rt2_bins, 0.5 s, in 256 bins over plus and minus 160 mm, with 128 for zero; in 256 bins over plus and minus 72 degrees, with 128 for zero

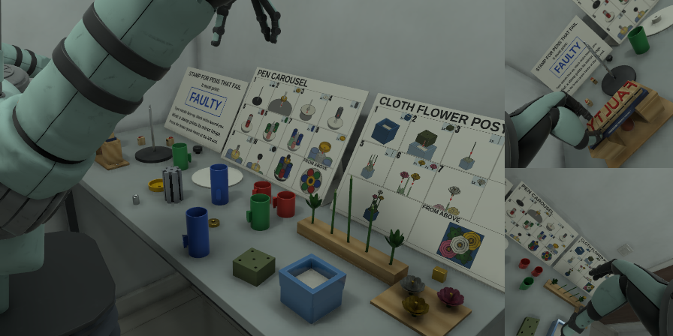R 452 -66 432, 0 0 -100, 100 0 0, 81, tips 13 -10 103, 18 89 104, 3 89 105. L 331 671 97, 0 0 -100, -99 -16 0, 9, tips 12 -24 104, 13 -53 105, 5 -38 53. Base. Camera 91 -744 530, 44 81 -39, 87 -49 -1

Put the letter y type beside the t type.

0 128 128 128 128 128 128 0 128 128 128 128 128 128 128 128 128 128 128 128 128 128 128 215 128 139 130 126 118 130 128 128 128 128 128 128
